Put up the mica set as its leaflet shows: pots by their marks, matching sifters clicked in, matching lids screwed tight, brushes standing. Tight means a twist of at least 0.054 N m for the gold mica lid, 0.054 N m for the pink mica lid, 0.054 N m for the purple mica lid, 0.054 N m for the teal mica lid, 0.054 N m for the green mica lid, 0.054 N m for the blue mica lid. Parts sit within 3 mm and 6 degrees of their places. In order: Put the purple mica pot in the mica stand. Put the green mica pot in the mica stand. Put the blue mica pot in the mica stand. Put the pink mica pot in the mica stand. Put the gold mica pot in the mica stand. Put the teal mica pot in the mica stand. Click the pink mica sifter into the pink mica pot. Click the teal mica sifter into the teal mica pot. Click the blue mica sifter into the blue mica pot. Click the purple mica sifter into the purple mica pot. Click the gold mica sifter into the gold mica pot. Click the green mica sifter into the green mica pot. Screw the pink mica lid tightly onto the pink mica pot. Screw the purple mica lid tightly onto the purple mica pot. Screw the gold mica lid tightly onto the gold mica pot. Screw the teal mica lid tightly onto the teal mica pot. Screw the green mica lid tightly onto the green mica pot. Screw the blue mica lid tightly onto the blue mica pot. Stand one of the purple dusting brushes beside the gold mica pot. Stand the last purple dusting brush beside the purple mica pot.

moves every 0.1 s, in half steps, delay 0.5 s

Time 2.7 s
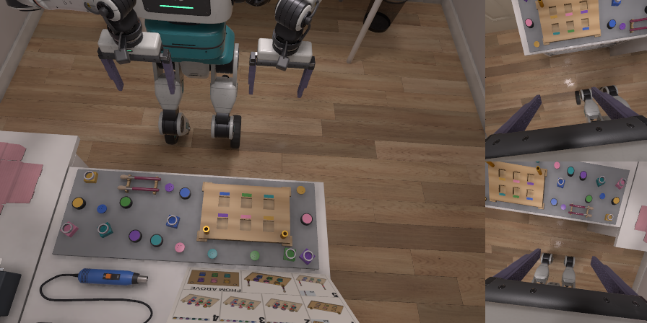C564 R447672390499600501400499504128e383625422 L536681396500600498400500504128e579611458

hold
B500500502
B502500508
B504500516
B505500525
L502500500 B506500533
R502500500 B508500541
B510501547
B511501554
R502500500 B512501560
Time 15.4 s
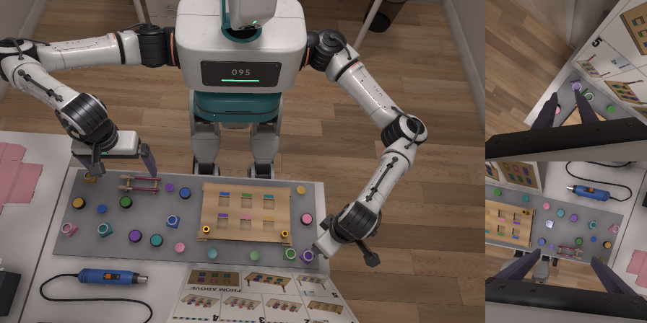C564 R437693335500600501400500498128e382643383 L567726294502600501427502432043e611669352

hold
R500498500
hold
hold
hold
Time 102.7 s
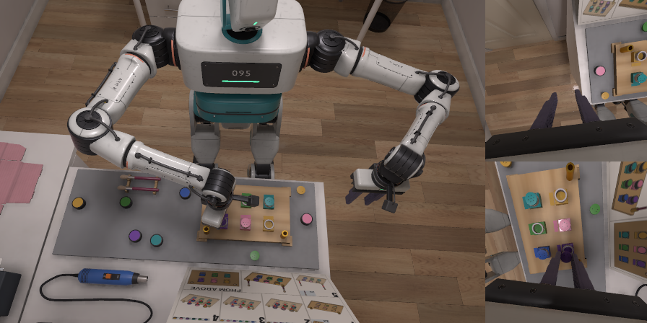C564 R499730316498600500469499405027e430651342 L599717327500600499400500504045e642662388

hold
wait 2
R500504500
R500510500
R500514500
R500514498
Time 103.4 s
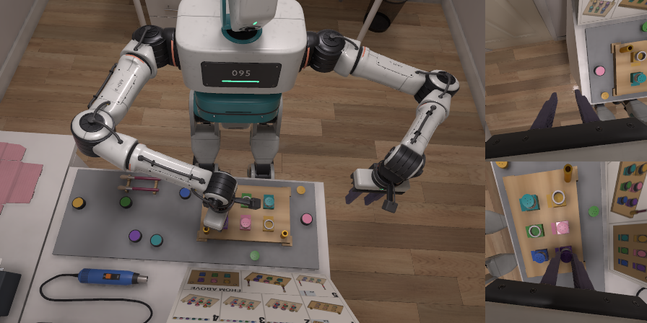C564 R499732315498600499469499405027e430652342 L599717327500600499400500504045e642662388

R500512498
R500508500500500500515
R500504500500500500510
R500502500
hold
hold
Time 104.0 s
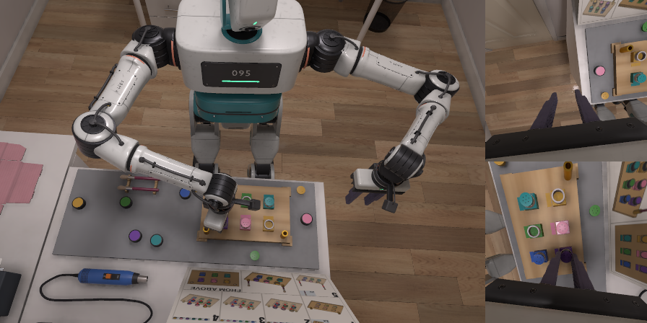C564 R499734315498600500469499405027e430653341 L599717327500600499400500504045e642662388

R498492500
R498486500
R500488500
R500494500
hold
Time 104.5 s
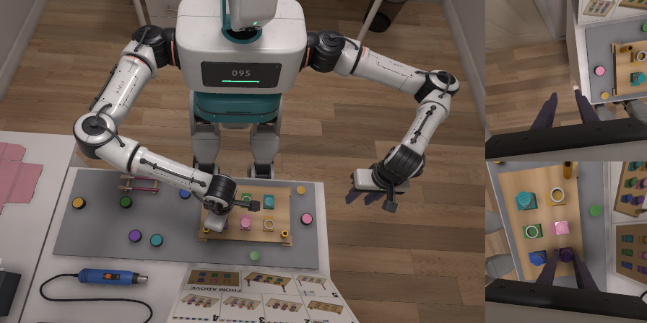C564 R499735315498600500469499405037e430654341 L599717327500600499400500504045e642662388

hold
R500500500500500500476
hold
hold
hold
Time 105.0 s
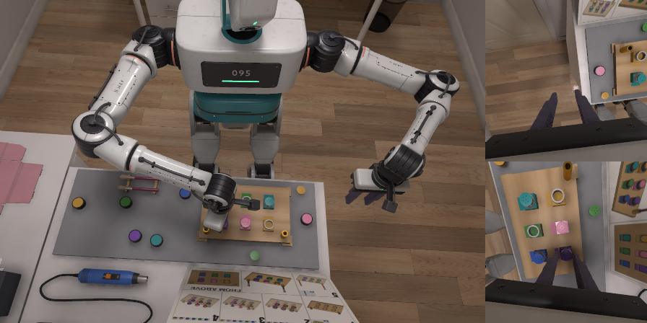C564 R499733315498600500469499405037e430653342 L599717327500600499400500504045e642662388

hold
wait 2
R500504500
R500508500
R500510500
R500508500
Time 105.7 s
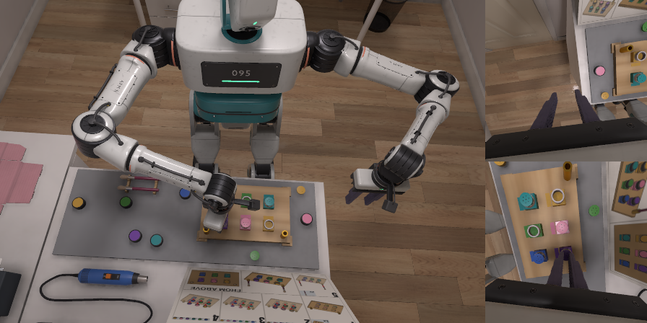C564 R499733315498600500469499405013e430653342 L599717327500600499400500504045e642662388

hold
R500506500
hold
hold
R498496500 L493500504500504500496
R496480499 L481500512500514500500
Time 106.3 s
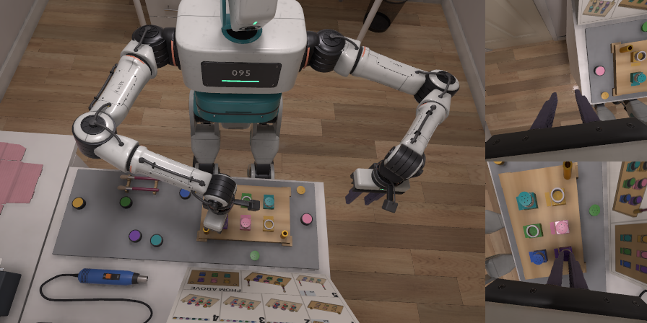C564 R499734315498600499469499405013e430654341 L599717327500600499400500504045e642662388

R485446501 L452500528500534500500
R470422505e470456515 L424504542500556500506
R440428519e438458528 L404522549500572500500
R410448532e412474541 L393544551502580500500
R386472537e394490555 L398562548502576500500
R376490538e392502567 L412572543500566500500
R375500542e396510576 L439574531500544502500
R377502543e402514586 L465566516500522502500
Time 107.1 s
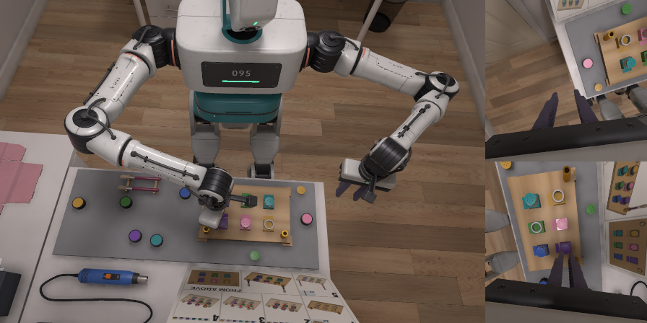C564 R494722316499600499469499405013e422646345 L587718334500600498406501535041e640663384

R375502542e410518596 L486544507500508502500
R377502543 L498522501
R397502535
R424502525
R458502513
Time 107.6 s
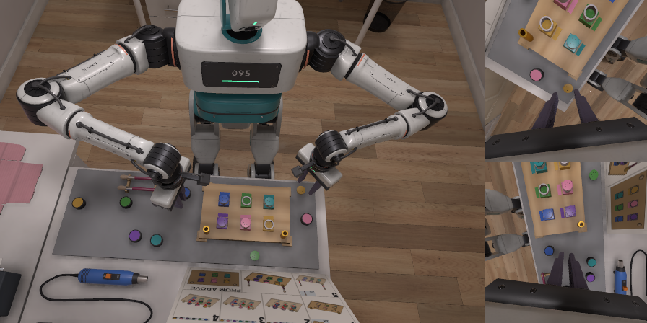C564 R462717326499600499469499405013e394647364 L564736345500600499441501580041e633671373

R483502502
hold
hold
L500500500
hold
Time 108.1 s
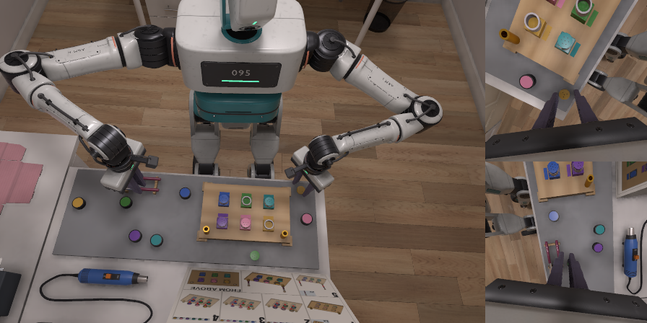C564 R436717335499600499469499405013e379652385 L564740346499600499442500582041e633672374

hold
L502502499500500500497
L503506495500500500496
L503512497502500500509
L500514500
L500512500
L500508500498500500497
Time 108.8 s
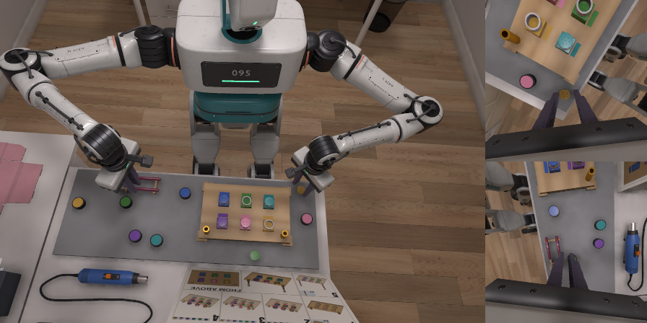C564 R435717335498600500469499405013e379652385 L564740345499600499442501582041e633672374

hold
hold
L500500500500500500509
hold
hold
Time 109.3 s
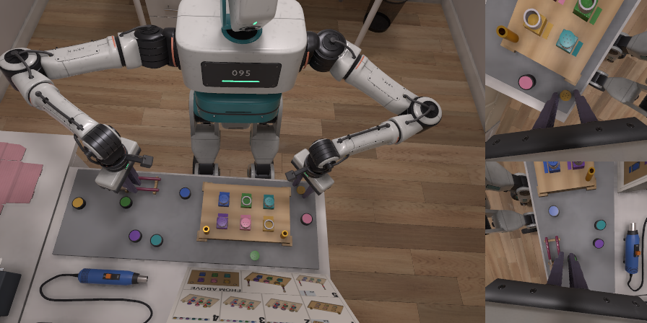C564 R435717335498600500469499405013e379652385 L564743345499600499442500582040e633673374

hold
hold
L500500500500500500497
L500500500500500500496
L500500500500500500509
L500500500500500500497
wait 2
L502500500
hold
